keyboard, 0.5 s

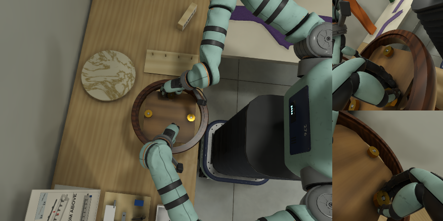R 33 856 284, 0 100 0, -100 0 6, 14, tips 8 25 105, 21 54 106, 5 50 105. L 33 856 127, 0 100 0, -40 0 -92, 6, tips 18 -30 103, 19 -47 104, 5 -50 104. Base. Camera 1841, 2 97 25, 100 -2 0

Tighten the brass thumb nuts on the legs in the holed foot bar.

R> z4 thumb -5 -14 2 index 1 9 2 middle 0 8 1 L> s1 z36 thumb -2 29 4 index 2 -19 1 middle 0 -18 3
